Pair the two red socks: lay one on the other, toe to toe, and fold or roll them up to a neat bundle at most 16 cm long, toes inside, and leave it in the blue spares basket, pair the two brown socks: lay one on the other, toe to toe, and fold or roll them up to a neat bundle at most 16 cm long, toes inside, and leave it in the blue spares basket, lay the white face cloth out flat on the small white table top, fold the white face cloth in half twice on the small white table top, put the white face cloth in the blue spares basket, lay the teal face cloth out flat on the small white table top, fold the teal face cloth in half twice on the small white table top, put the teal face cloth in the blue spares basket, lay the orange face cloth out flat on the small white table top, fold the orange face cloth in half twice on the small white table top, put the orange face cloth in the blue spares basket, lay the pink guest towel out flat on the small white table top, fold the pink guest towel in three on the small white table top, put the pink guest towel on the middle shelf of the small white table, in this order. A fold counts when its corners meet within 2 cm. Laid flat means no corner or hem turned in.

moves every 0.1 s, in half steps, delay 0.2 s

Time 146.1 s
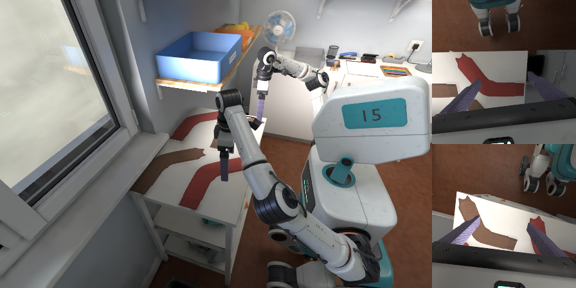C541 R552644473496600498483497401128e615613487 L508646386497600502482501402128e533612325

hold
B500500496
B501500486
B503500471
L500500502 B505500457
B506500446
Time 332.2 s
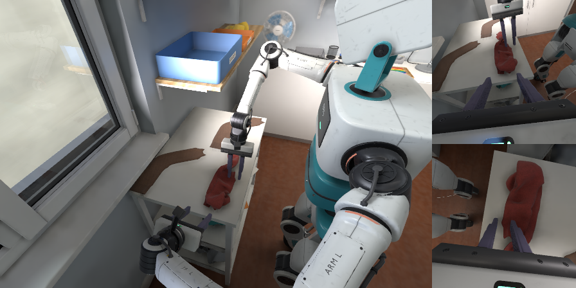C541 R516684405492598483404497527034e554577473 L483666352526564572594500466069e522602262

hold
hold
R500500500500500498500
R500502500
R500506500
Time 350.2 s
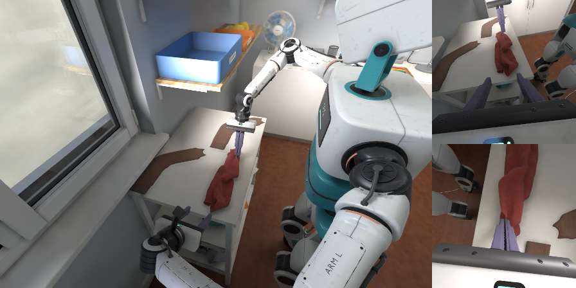C541 R522680438489596474404496527002e581582498 L483666352526564572594500466069e522602262

L534506538483500506482
L534510542481500506500
L534512542479500508496
L532512540477500508500
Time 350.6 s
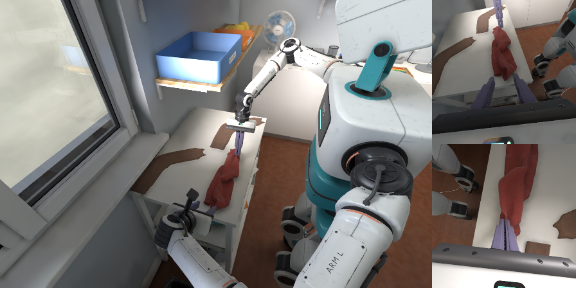C541 R522680438489596474404496527002e581582498 L490667359523573564594500466051e522600262

L532514540477500508500
L532518538475500509500
L530524535475500509500
L529530531475500509500
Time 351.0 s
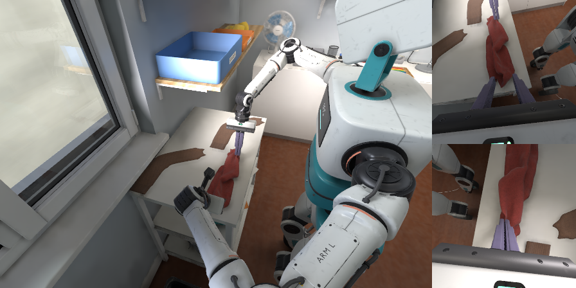C541 R522680438489596474404496527002e581582498 L498671369517586548594500466047e516598269

L525536527475500509503
L518532520479500508500e471498547
L513524513485500504500e478496540
L507512507494500501496
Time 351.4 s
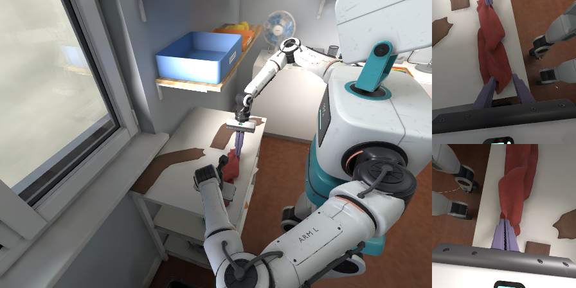C541 R522680438489596474404496527002e581582498 L503678375511593534594501466047e510598278

hold
hold
L500500500500500500506
hold
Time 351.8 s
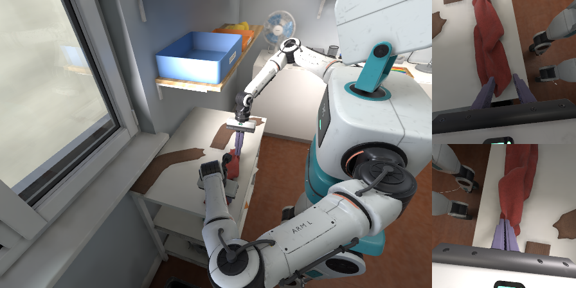C541 R522680438489596474404496527002e581582498 L504680376510595530594501466045e507597283

hold
hold
L500508498498500502500
L500516498494500501500
L502522496492500503500
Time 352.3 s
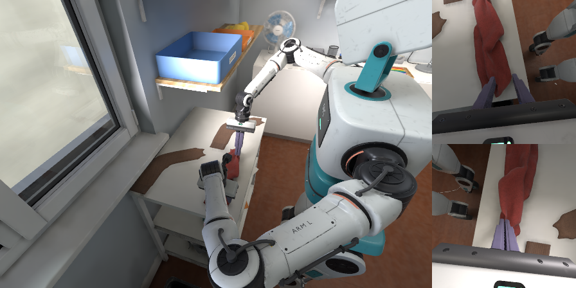C541 R522680438489596474404496527002e581582498 L504680376510595529594501466046e507597283

L500526496492500503500
L500522498492500503500
L502514498
L502508498498500502500
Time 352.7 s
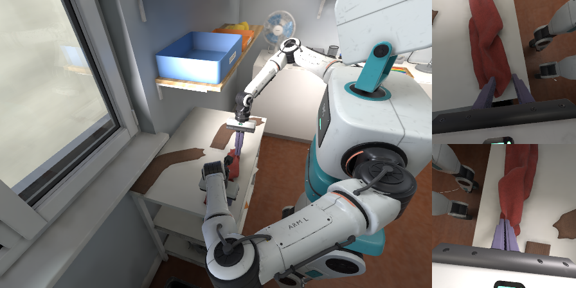C541 R522680438489596474404496527002e581582498 L505685375508597524594501466046e506598286

hold
L500500500
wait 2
L500502500
L500504500
L500506500
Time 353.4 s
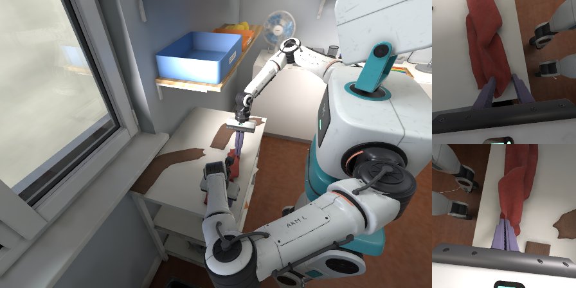C541 R522680438489596474404496527002e581582498 L505687375507597522594501466046e506599287

L500506500
L500506500
L500506500
L500506500
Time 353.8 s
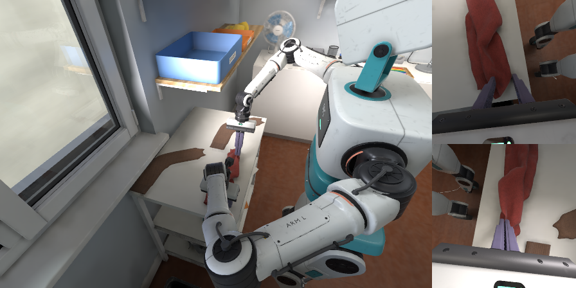C541 R522680438489596474404496527002e581582498 L505688375507597522594501466046e506599287

L500504500500500500477
L500502500
hold
hold
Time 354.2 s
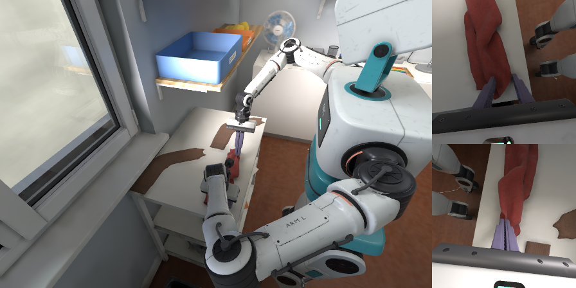C541 R522680438489596474404496527002e581582498 L505689375507597522594501466046e506600287

hold
hold
L500502500
L500506500
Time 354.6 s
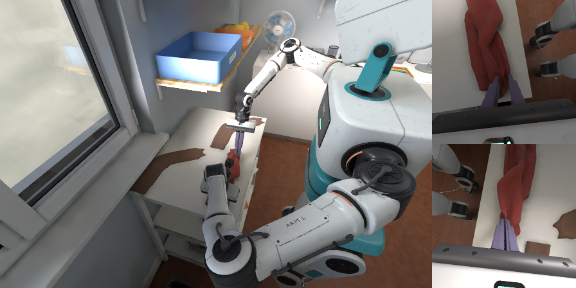C541 R522680438489596474404496527002e581582498 L505689375507597522594501466023e506600287

L500506500
L500506500
L500506500
hold
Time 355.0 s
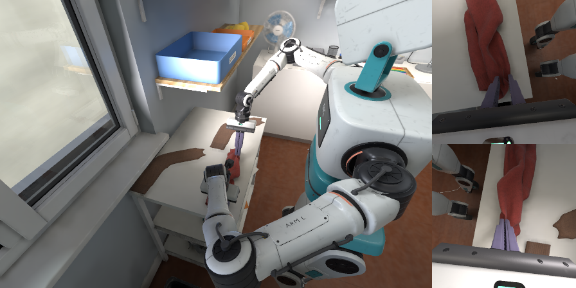C541 R522680438489596474404496527002e581582498 L505690375507597522594501466023e506600288

L500506500498500500490
L502506500498500498490
L502504500500500498490
L502506498500500500493
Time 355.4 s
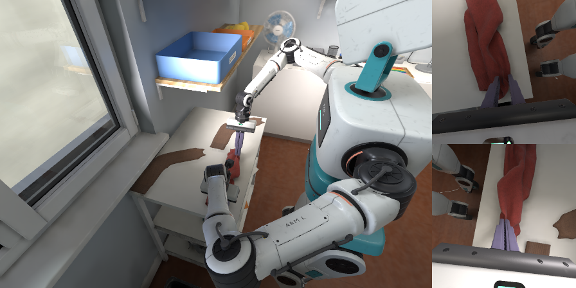C541 R522680438489596474404496527002e581582498 L505690375506597522594501466020e506600288

L502506498500500500493
hold
hold
hold
hold
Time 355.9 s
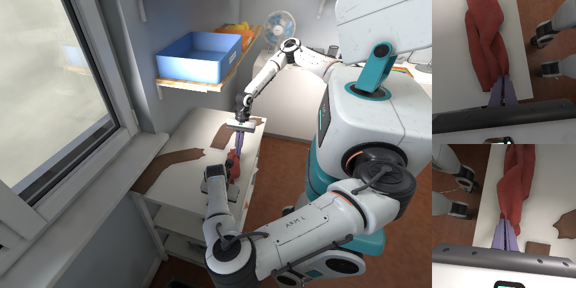C541 R522680438489596474404496527002e581582498 L505690376506597522594502466005e506600288

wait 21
L502508498
hold
L502506498
hold
hold
hold
hold
hold
hold
hold
hold
hold
hold
L502504498
L502506498
hold
hold
hold
hold
hold
hold
hold
L502494498498500498500
R500500502 L502482496496500498500
R500498502 L500468498
R500496502 L500456498
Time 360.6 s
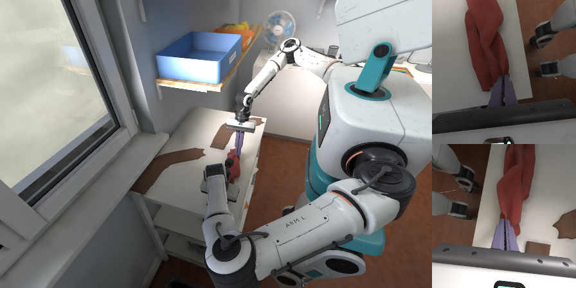C541 R522680438489596474404496527002e581582498 L505689375507597521594501466005e506600288

R500492500 L500454496
R500490500 L494456495
R500490500 L490458499502500498500
R500490500 L484460502506500497500
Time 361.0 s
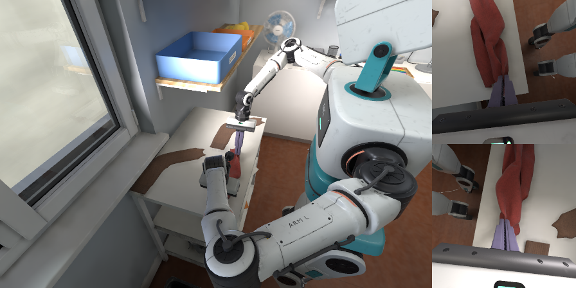C541 R522679438489596474404496527002e582582498 L505680374507598521594500466005e506596286

R498488500 L480460502506500497500
R496488502 L475462503506500497500
R496490502 L469468507508500497500
R494492503 L465478506506500497500
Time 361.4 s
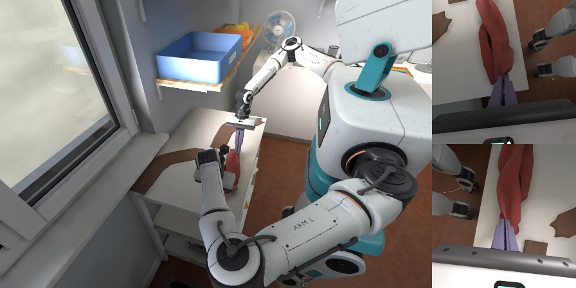C541 R521676439489596474404496527002e583580499 L500669375509596525594500466005e506593283

R492494503 L463496508
R492498503 L465514510
R494502501 L473522509
L481518506
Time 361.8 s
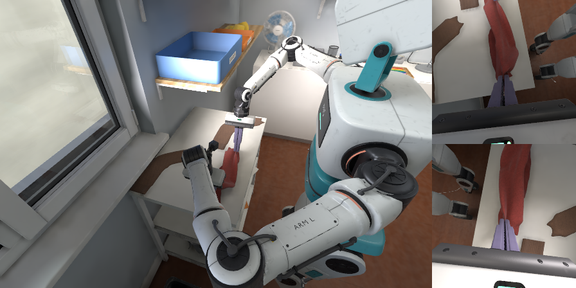C541 R520675439489596474404496527002e583580498 L493667377511595528594499466005e506593284

L490510503
hold
hold
hold
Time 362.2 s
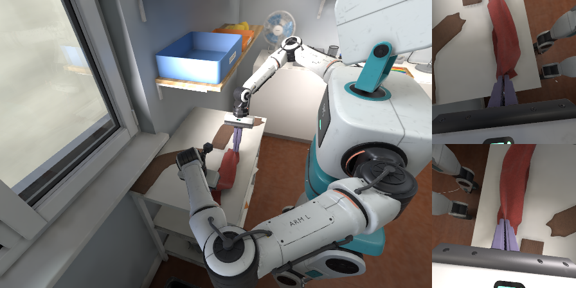C541 R519675439489596474404496527002e582580498 L490671378511595528594499466005e505595287

hold
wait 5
R500504500 L502508500e500494498
R502508500 L504518502
R504512502 L503524506
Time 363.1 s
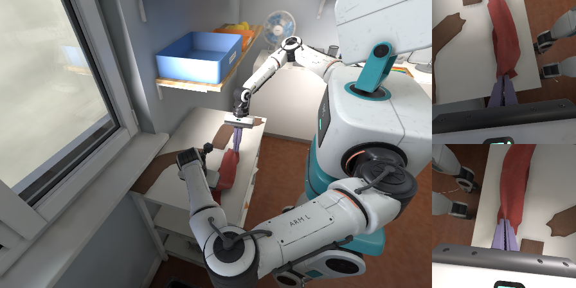C541 R519675439489596474404496527002e582580498 L490671378511595528594500466005e505595287

R506516503 L504530504
R504518500 L504534504
R502516500 L504534504
R502516500e494500497 L506534505
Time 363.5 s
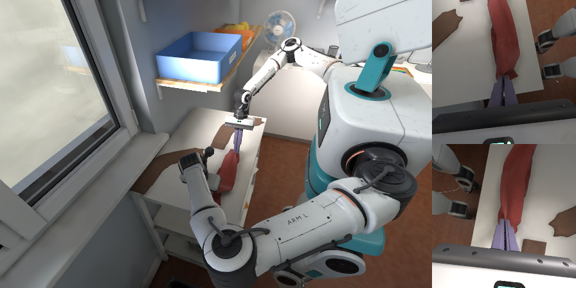C541 R520679440489596474404496527002e582582498 L491678379511595528594499466005e505597289

R504518500 L506534505
R504516500 L504530502
R502512500 L502522500
L500510500
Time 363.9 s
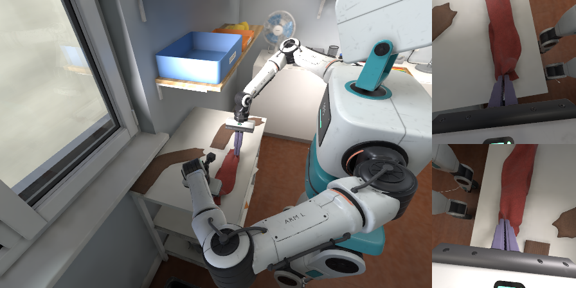C541 R521682440489596474404496527002e581583498 L492685380511595528594499466005e505600291

hold
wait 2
R500502500500500500514 L500502500502500500516
R500502500500500500528 L500502500502500500536
R500504500 L500502500500500500500
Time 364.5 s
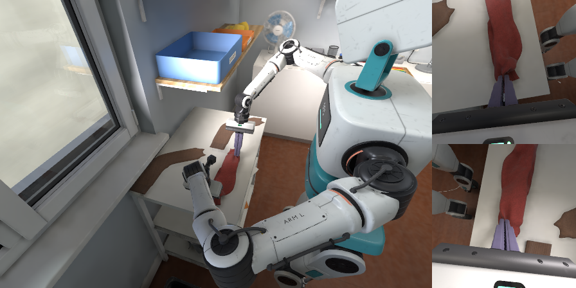C541 R521683440489596474404496527002e581583498 L492686380511595528594499466005e505600291

hold
L498502500
hold
hold
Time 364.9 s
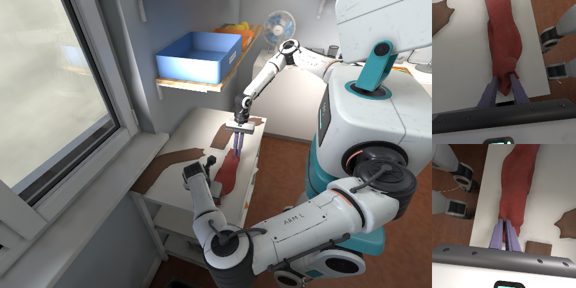C541 R521684440489596474404496527018e581583498 L492687380511595528594500466041e505601290

hold
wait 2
R500488498500500500505 L500486500500500500505
R500474498500500500517 L500470500500500500516
R500462504 L500458496
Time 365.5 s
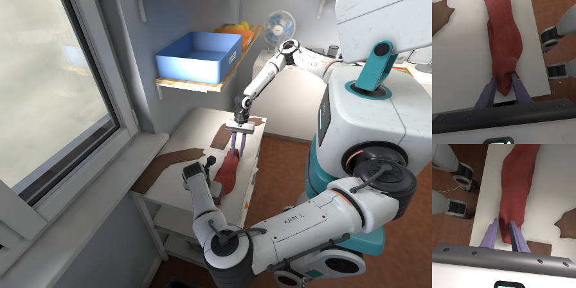C541 R521683440489596474404496527030e581583498 L492686380511595528594500466041e505601291

R497456510496500502535 L501450494502500498531
R495454513487500505500 L499446492510500497500
R492458515479500506525 L501452488517500494508
R494470515479500504500 L499460488517500494500
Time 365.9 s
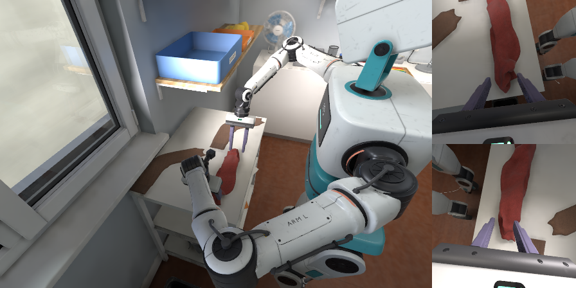C541 R520673441487595470404495527065e586580500 L492675378511594532594500466072e506596286

R497480514483500504500 L499472492513500495500
R499490508 L498484496506500497500
hold
R500500500498500500500
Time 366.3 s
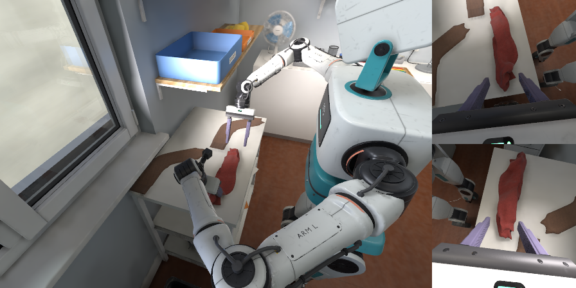C541 R520668444484590459404496528075e593583503 L491669377514590540594500466080e509596280

hold
hold
hold
hold
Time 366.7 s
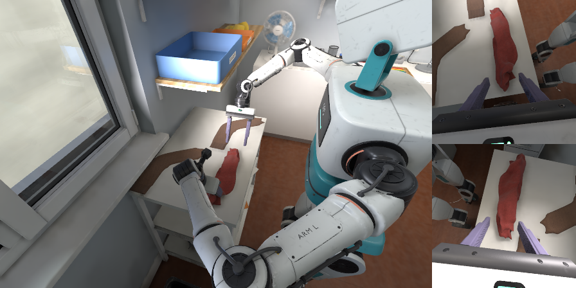C541 R520668445484590458404496528075e594583503 L491668376515590540594500466080e509596280

R496506498494500501503 L497498488506500499505
R494512495485500504507 L493496473511500495504
R493518493479500506500 L486494458515500494500
R488520495475500507508 L483492452519500494500
R490524495477500508500 L481492448521500492500
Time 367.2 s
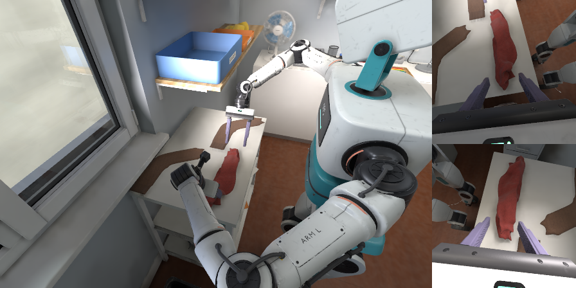C541 R519669444483587454404496528075e594585504 L491668374516588544594499466080e511597276

R492526495481500506500 L483494448521500492500
R495528493483500504500 L483498448519500492500
R497530494485502504500 L484502446519500492500
R496530496489502505500 L484502446521500492500
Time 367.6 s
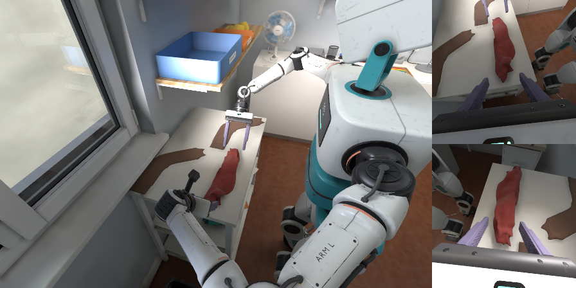C541 R517675443479576439404496528083e596596503 L486666361522579558594499466084e519599265

R498526498492500503500 L485500450521500494500
R500522498494500503500 L488500461515500494500
R500518498496500502500 L493500473511500495500
L495500487
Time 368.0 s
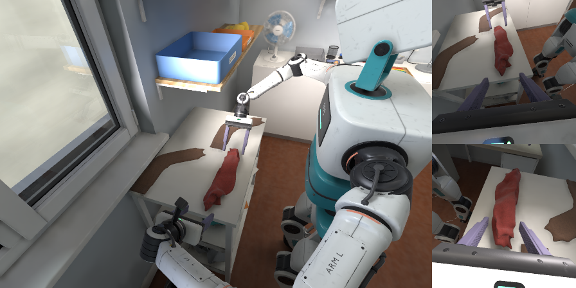C541 R517681443477571433404496529083e596600503 L483666351525569568594499466084e522601262

L498500496
hold
L500500500500500500500
hold
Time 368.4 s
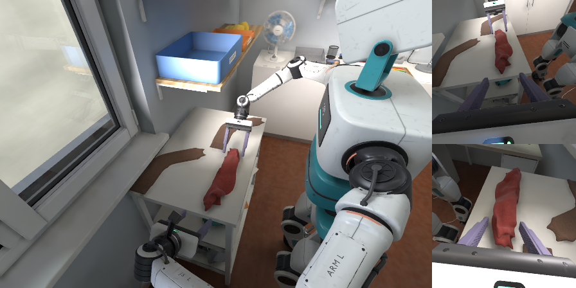C541 R517683442476569432404496529083e595602502 L482666347527565571594499466084e523602262

hold
R500502500
R500504500
R500504500
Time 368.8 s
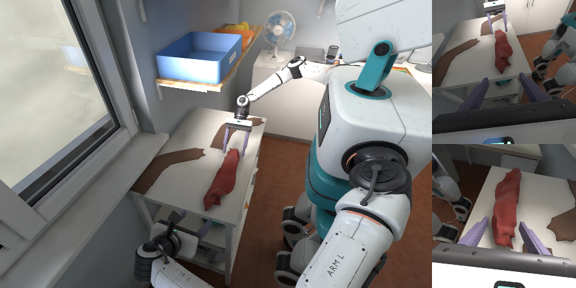C541 R517683442476569432404496529083e595602502 L482666347527565571594499466084e523602262

R500504500
R500504500
R500504500
R500504500
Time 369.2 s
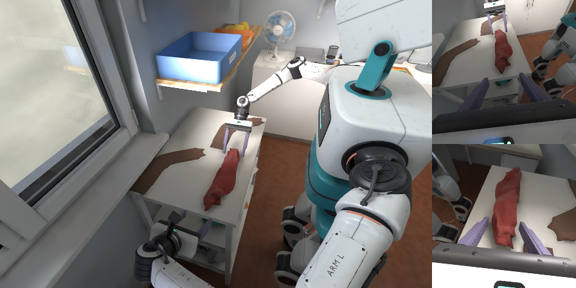C541 R517684442476569432404496529083e595603502 L482666347527565571594499466084e523602262

R500504500500500500460
R500502500500500500460
R500500500500500500460
hold
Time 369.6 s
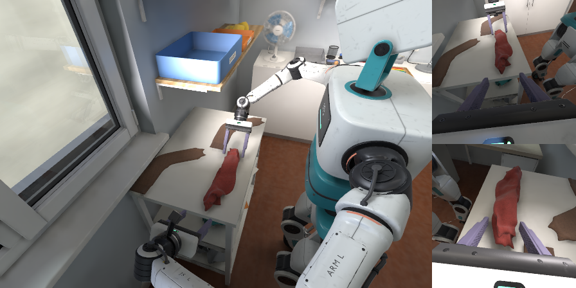C541 R517685442476569432404496529083e595603502 L482666347527565571594499466084e523602262

hold
R500500500500500500460
R500500500500500500460
R500500500500500500490
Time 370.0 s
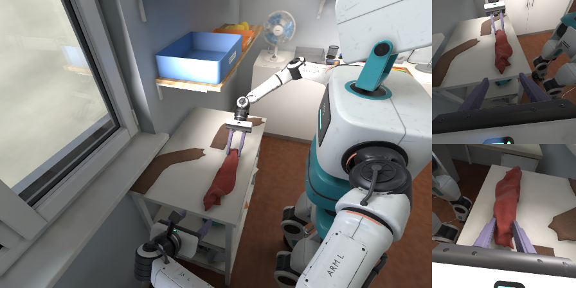C541 R517685442476569432404496529043e595603502 L482666347527565571594499466084e523602262

R500502500500500500490
R500504500500500500490
R500504500500500500490
R500504500500500500495
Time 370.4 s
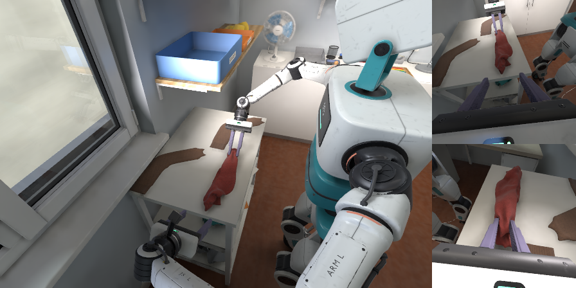C541 R517685442476569432404496529018e595603502 L482666347527565571594499466084e523602262

R500506500
hold
hold
hold
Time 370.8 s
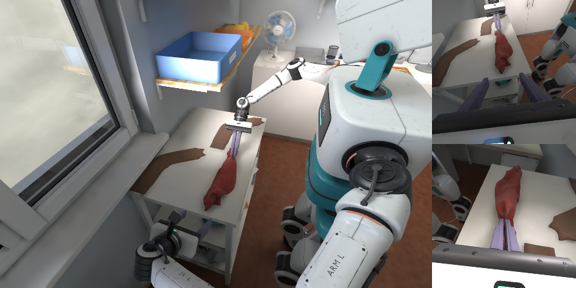C541 R517686442476569432404496529005e595604501 L482666347527565571594499466084e523602262

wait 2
R500496502502500498500
R500490504506500499500 L500500500
R500484504510500497500
R497480506515500496500
R497488510521500494500
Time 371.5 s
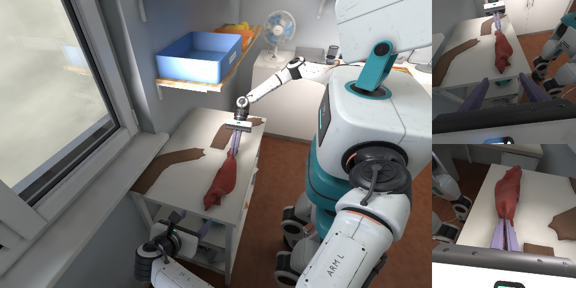C541 R517685443477571433404496529005e595603502 L482666347527565571594499466084e523602262

R499498512525500493500
R499502512521500492500
R499504510515500496500
R499504506508500499500
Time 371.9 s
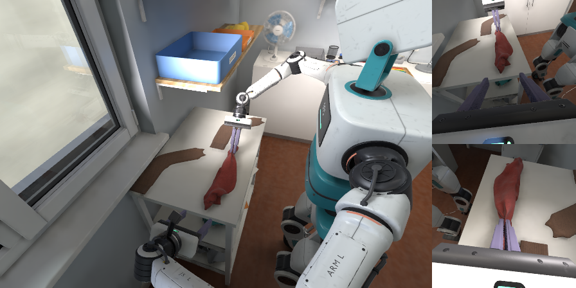C541 R516682444480581444404496529005e592596502 L482666347527565571594499466084e523602262

hold
hold
hold
hold
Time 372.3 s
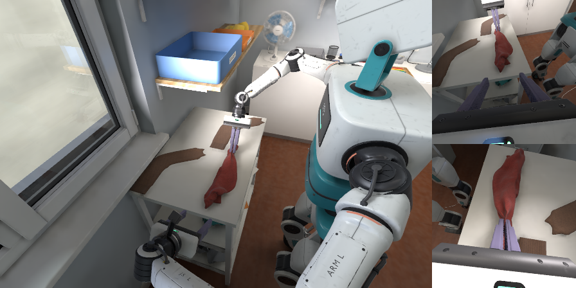C541 R516683445481585450404496529005e591594502 L482666347527565571594499466084e523602262

R500500500500500500540
R500500500500500500540
R500500500500500500540
R500500500500500500540
R500500500500500500540
R500500500500500500540
R500500500500500500527
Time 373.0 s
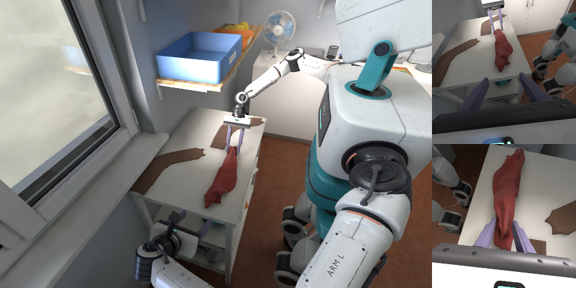C541 R516683445481585450404496529061e591594502 L482666347527565571594499466084e523602262

hold
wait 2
R500504500
R500508500502500498500
R500510500504500498500
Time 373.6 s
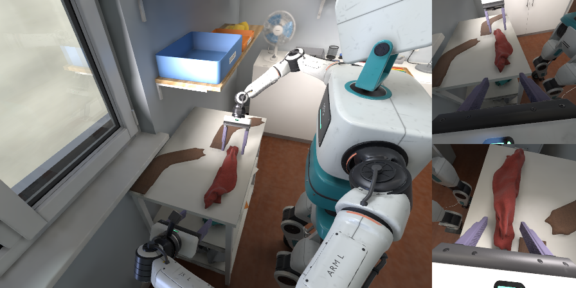C541 R516683445481585450404496529088e591594502 L482666347527565571594499466084e523602262

R500512500504500498500
R500512498
R500510500502500500500
hold
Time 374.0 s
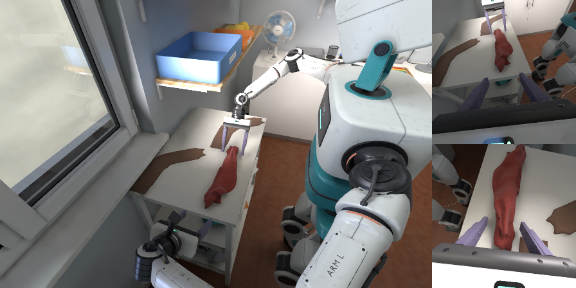C541 R516685445482586452404496528088e589594501 L482666347527565571594499466084e523602262

hold
hold
R498496500500500500492
R498492500500500500478
R496488498
